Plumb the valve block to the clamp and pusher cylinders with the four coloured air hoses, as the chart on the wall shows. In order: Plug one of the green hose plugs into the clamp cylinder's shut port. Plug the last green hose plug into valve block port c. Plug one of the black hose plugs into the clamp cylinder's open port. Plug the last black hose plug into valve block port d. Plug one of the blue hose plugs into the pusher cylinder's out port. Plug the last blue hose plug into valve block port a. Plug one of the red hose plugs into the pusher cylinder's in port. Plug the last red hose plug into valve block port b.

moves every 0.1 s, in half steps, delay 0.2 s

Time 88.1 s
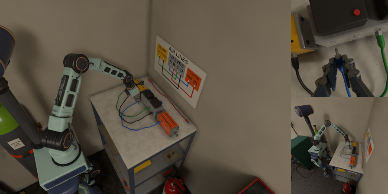C546 R491754488524596514551500414013e420631435

R510500506
R509498505
R509498505
R507500504
hold
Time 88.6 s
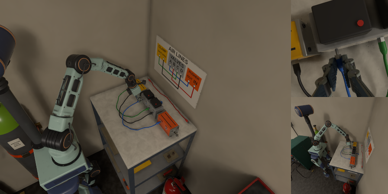C546 R494753489524596514551500414013e422633435

hold
R505500503
R507500504
R511502504501500498500
R515502506
R518502509502500497500
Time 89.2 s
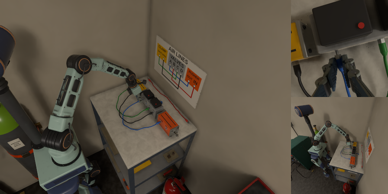C546 R494753490524596514551500414013e422633436

R515502509
R519502511
R523502512502500497500
R527500514
R530500516
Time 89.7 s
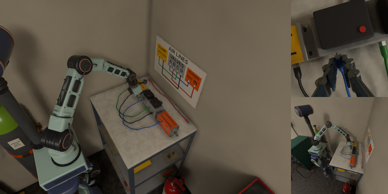C546 R495754490524596513551499414013e423635436

R503504502500500500500
R495502497501500498500
hold
hold
hold
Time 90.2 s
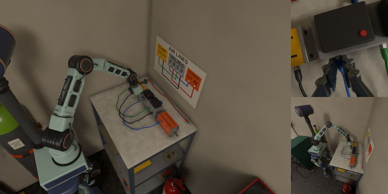C546 R496754491525596514551500414013e423634436

hold
R494500494501500498500
R491500492
hold
hold
hold
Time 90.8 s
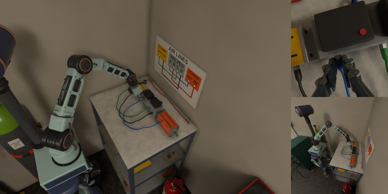C546 R496754491526595515551500414013e423633436

R498498499500500500500
hold
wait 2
R500500500
hold
hold
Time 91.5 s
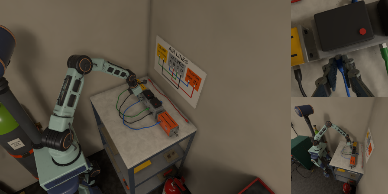C546 R496754491526595515551500414013e423634436

hold
R500500500500500500518
hold
hold
hold
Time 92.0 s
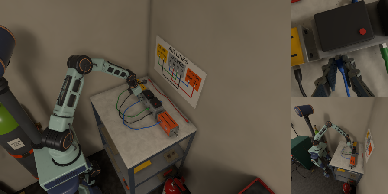C546 R496754491526595515551500414025e423634436

R497496498
R487478490499500502500
R480458479499504502500
R487436464499514502500
R503428448497528501500
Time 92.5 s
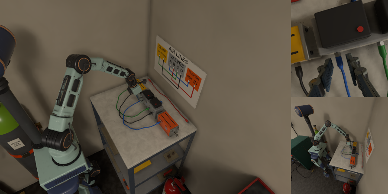C546 R494749488526595515550500413032e420630433

R528434430496542502500
R545446420498552503500
R555452416498556503500
R556452417498558503500
R558452418498558503500
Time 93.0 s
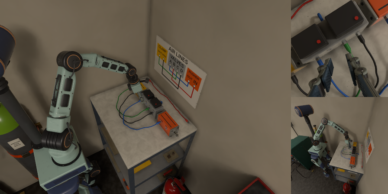C546 R501732470527596503514500401032e416623427

R561460425501556503500
R575472440504556500500e536524514
R589486460508556498500e551540524
R603502484513550494500e566550523
R611512497515548490500
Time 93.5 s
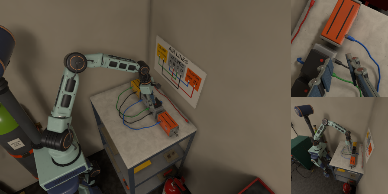C546 R520723453524597493461503408032e424627429

R615516503516546489500
R613518507515544486500
R613520507513544482500
R609528504513542482496
R597552502509530485500
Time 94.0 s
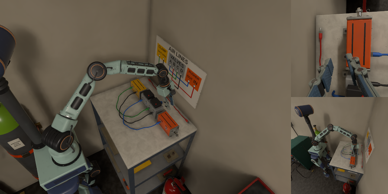C546 R551727453531595493426519435032e446646434

R578574498506520490493
R556582496
R540578496
R527562498502498497500
R516542500
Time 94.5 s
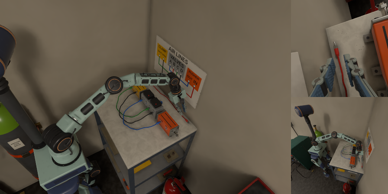C546 R569745452535593491418526449023e462667431

R509518501
R502504501501500498497
R500500500
hold
hold
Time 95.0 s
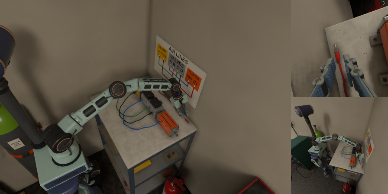C546 R571751452536593492418527449020e464671430

hold
R511514502
R520532502501502498500
R526550499
R526552499501502498500
R520540498
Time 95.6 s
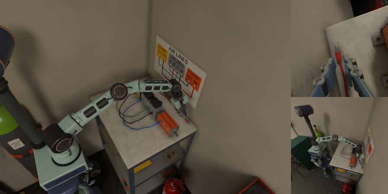C546 R574756452537593491418528450020e468678428

R513524498
R505510499
hold
hold
R500504500500500500480
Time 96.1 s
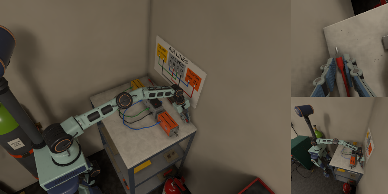C546 R578763452537592491418528451020e472685424

R500506500
hold
R502504501
hold
hold
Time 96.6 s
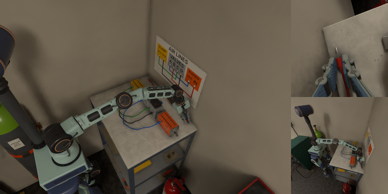C546 R578764452537592491418529451013e472685424

R492482502
R482458503
R470426508
R462410510e453428535
R460402513496496502500
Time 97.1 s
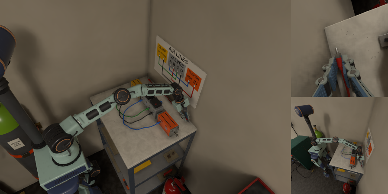C546 R574755453538592492418529451012e466675428

R459402515493492503500
R458404517492488502500
R455406520489484503500
R454408526484478504500
R455410529482472503500
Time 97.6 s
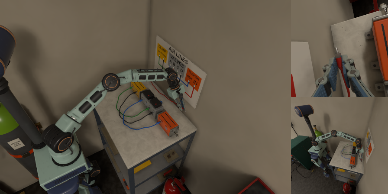C546 R563729457537592491423525442012e454657434

R456414532480470502500
R456414532478470501500
R456414532479470499500
R456416532480470498500
R456414532481470496500
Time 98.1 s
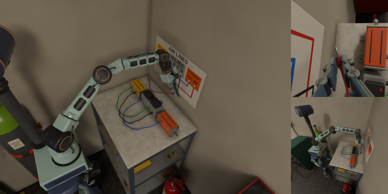C546 R551705466540590485442512419012e445647435

R452414534481472496500
R447416534484474495500
R444416532487474495500e444468504
R440420527490476494500
R434422528494478494500
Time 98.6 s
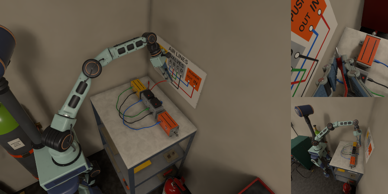C546 R537682474549586483466501406012e432639436

R430426528496480495500
R429426525498480496500
R428428527499480497500
R426426526499482497500
R426426526499482497500
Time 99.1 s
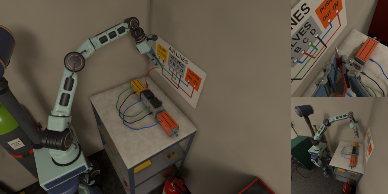C546 R518661482556583492486499401012e415627432

R428428527499480497500
R428428527498480496500
R426428526500482496500
R423432524499482497500
R420436520499482497500
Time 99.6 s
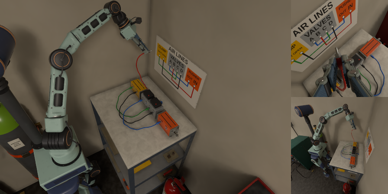C546 R498641489560580502504499400012e405619425

R417444518500484500500
R408448513500486500500
R404456508500488500500e461490484
R400466508499490502500e458492484
R398478511498490503500e464492486
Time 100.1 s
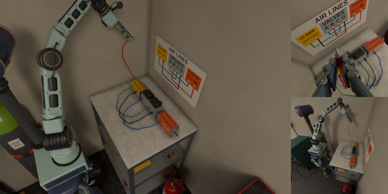C546 R474626493560579511519499402012e396615419

R404490517499490506500e471496490
R419508526499490506500e480506502
R443524533498490508500e490510513
R469528533498492508500
R487524525
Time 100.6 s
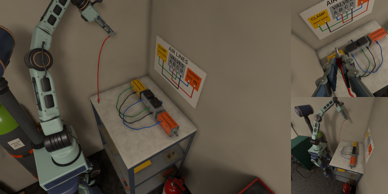C546 R451625499556582515528499404012e388615418

R497512512501498503500
hold
R500500500
hold
hold
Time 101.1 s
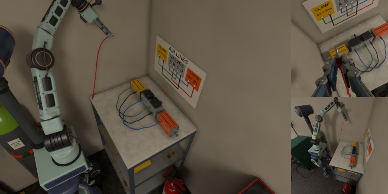C546 R449628502553583516531499405012e388616419

hold
hold
hold
hold
hold
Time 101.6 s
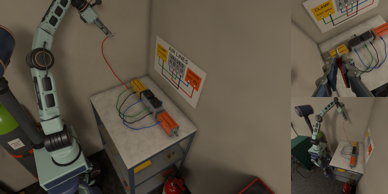C546 R449628502553583516531499405012e388616419

hold
hold
hold
hold
hold
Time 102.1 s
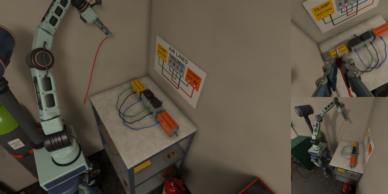C546 R449628502553583516531499405012e388616419

hold
hold
hold
hold
hold
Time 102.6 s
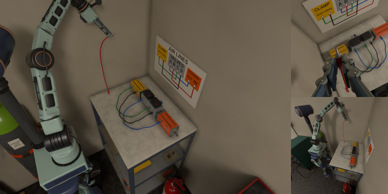C546 R449628502553583516531499405012e388616419

hold
hold
hold
hold
hold
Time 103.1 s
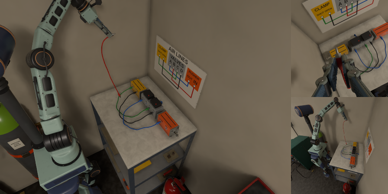C546 R449628502553583516531499405012e388616419

hold
hold
hold
hold
hold
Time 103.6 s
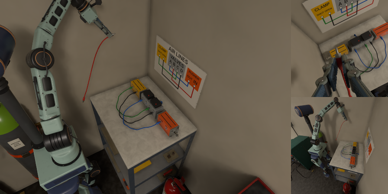C546 R449628502553583516531499405012e388616419

hold
hold
hold
hold
hold
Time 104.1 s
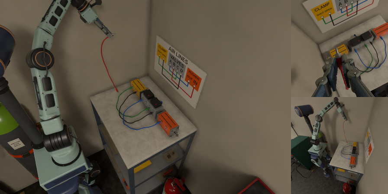C546 R449628502553583516531499405012e388616419

hold
hold
hold
hold
hold
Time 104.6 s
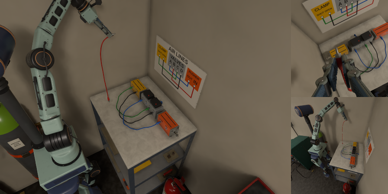C546 R449628502553583516531499405012e388616419

hold
hold
hold
hold
hold
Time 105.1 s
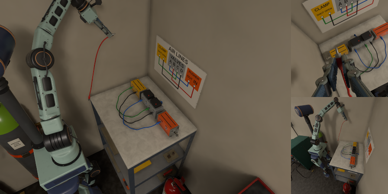C546 R449628502553583516531499405012e388616419

hold
hold
hold
hold
hold
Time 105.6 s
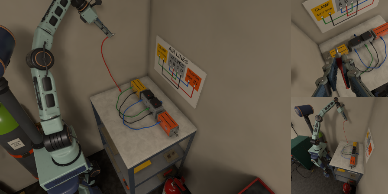C546 R449628502553583516531499405012e388616419

hold
hold
hold
hold
hold
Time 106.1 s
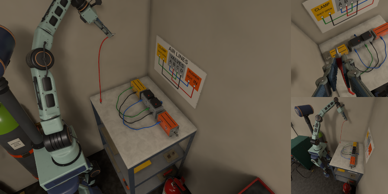C546 R449628502553583516531499405012e388616419

hold
hold
hold
hold
hold
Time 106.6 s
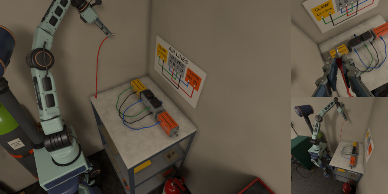C546 R449628502553583516531499405012e388616419

hold
hold
hold
hold
hold
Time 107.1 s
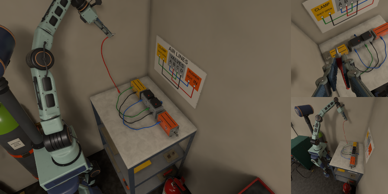C546 R449628502553583516531499405012e388616419

hold
hold
hold
hold
hold
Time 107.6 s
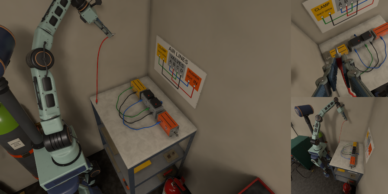C546 R449628502553583516531499405012e388616419

hold
hold
hold
hold
hold
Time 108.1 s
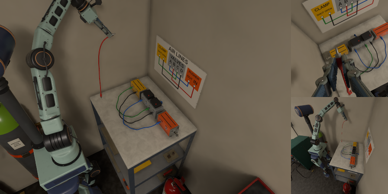C546 R449628502553583516531499405012e388616419

hold
hold
hold
hold
hold
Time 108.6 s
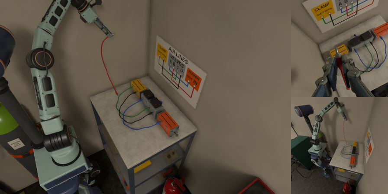C546 R449628502553583516531499405012e388616419

hold
hold
hold
hold
hold
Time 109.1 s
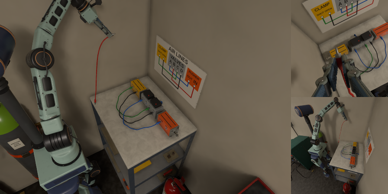C546 R449628502553583516531499405012e388616419

hold
hold
hold
hold
hold
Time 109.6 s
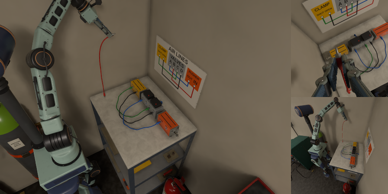C546 R449628502553583516531499405012e388616419

hold
hold
hold
hold
hold
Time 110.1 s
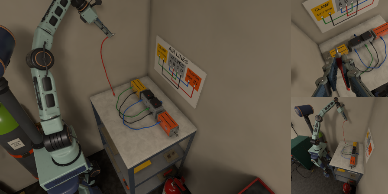C546 R449628502553583516531499405012e388616419

hold
hold
hold
hold
hold
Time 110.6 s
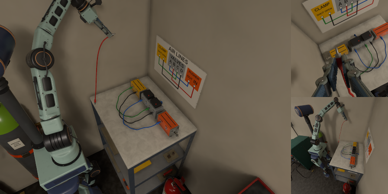C546 R449628502553583516531499405012e388616419

hold
hold
hold
hold
hold
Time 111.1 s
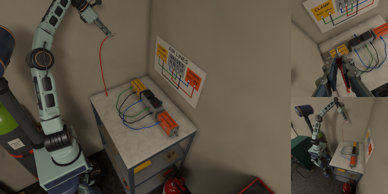C546 R449628502553583516531499405012e388616419

hold
hold
hold
hold
hold
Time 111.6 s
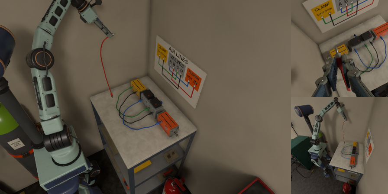C546 R449628502553583516531499405012e388616419

hold
hold
hold
hold
hold
